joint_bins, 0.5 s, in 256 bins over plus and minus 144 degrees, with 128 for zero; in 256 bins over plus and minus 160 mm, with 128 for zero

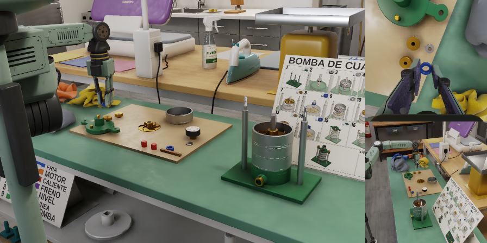R joints -73 105 95 82 74 87 -26, 720 311 75, 0 0 -100, -32 95 0, 22. Torso joints 618. Base. Camera -210 -719 495, 75 55 -36, 58 -81 -4

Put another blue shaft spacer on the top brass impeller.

128 130 126 129 127 130 129 39 128 128 128 128
